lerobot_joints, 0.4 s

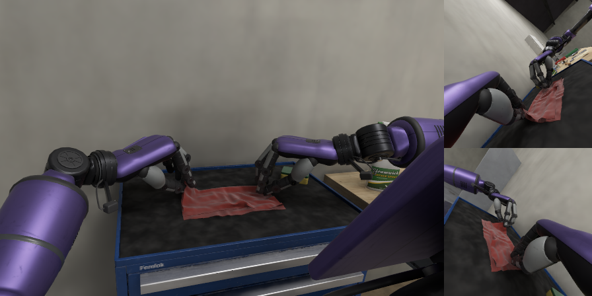R joints 90 26 -90 108 -144 34 -126, 759 154 29, 29 41 -87, 49 71 50, 0, tips 25 74 216, 37 90 220, 7 87 218, -22 88 213, -48 92 191. L joints 34 53 -13 94 121 -58 -58, 796 397 47, 33 -61 -72, -34 64 -69, 0, tips 25 -67 219, 37 -90 220, 7 -85 218, -22 -88 213, -48 -92 191. Torso joints 391. Camera 12 541 431, 90 -29 -32, -29 -96 5
{"right_j1.pos": 90.1, "right_j2.pos": 26.1, "right_j3.pos": -90.5, "right_j4.pos": 108.2, "right_j5.pos": -143.6, "right_j6.pos": 34.2, "right_j7.pos": -126.0, "right_grip.pos": 0, "right_thumb_x.pos": 25.4, "right_thumb_y.pos": 74.4, "right_thumb_z.pos": 216.1, "right_index_x.pos": 37.0, "right_index_y.pos": 90.5, "right_index_z.pos": 220.3, "right_middle_x.pos": 7.1, "right_middle_y.pos": 87.2, "right_middle_z.pos": 217.9, "right_ring_x.pos": -22.0, "right_ring_y.pos": 88.4, "right_ring_z.pos": 213.1, "right_little_x.pos": -47.8, "right_little_y.pos": 92.0, "right_little_z.pos": 191.1, "left_j1.pos": 34.0, "left_j2.pos": 52.8, "left_j3.pos": -12.7, "left_j4.pos": 94.3, "left_j5.pos": 121.2, "left_j6.pos": -57.5, "left_j7.pos": -58.3, "left_grip.pos": 0, "left_thumb_x.pos": 25.3, "left_thumb_y.pos": -67.2, "left_thumb_z.pos": 219.1, "left_index_x.pos": 36.7, "left_index_y.pos": -89.8, "left_index_z.pos": 220.2, "left_middle_x.pos": 7.2, "left_middle_y.pos": -84.7, "left_middle_z.pos": 217.9, "left_ring_x.pos": -21.9, "left_ring_y.pos": -88.2, "left_ring_z.pos": 213.0, "left_little_x.pos": -47.7, "left_little_y.pos": -91.6, "left_little_z.pos": 191.4, "t1.pos": 390.8}

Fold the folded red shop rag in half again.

{"right_j1.pos": 90.0, "right_j2.pos": 26.2, "right_j3.pos": -90.6, "right_j4.pos": 108.1, "right_j5.pos": -143.7, "right_j6.pos": 34.2, "right_j7.pos": -126.1, "right_grip.pos": 0, "right_thumb_x.pos": 28.9, "right_thumb_y.pos": 94.8, "right_thumb_z.pos": 208.4, "right_index_x.pos": 35.0, "right_index_y.pos": 75.0, "right_index_z.pos": 214.2, "right_middle_x.pos": 7.9, "right_middle_y.pos": 82.7, "right_middle_z.pos": 215.9, "right_ring_x.pos": -22.0, "right_ring_y.pos": 88.3, "right_ring_z.pos": 213.1, "right_little_x.pos": -47.8, "right_little_y.pos": 92.0, "right_little_z.pos": 191.1, "left_j1.pos": 37.8, "left_j2.pos": 52.2, "left_j3.pos": -14.7, "left_j4.pos": 91.7, "left_j5.pos": 121.5, "left_j6.pos": -61.9, "left_j7.pos": -57.9, "left_grip.pos": 0, "left_thumb_x.pos": 27.9, "left_thumb_y.pos": -86.6, "left_thumb_z.pos": 213.1, "left_index_x.pos": 35.6, "left_index_y.pos": -79.7, "left_index_z.pos": 216.7, "left_middle_x.pos": 7.3, "left_middle_y.pos": -83.8, "left_middle_z.pos": 217.4, "left_ring_x.pos": -21.9, "left_ring_y.pos": -88.7, "left_ring_z.pos": 212.9, "left_little_x.pos": -47.7, "left_little_y.pos": -91.6, "left_little_z.pos": 191.4, "t1.pos": 390.7}
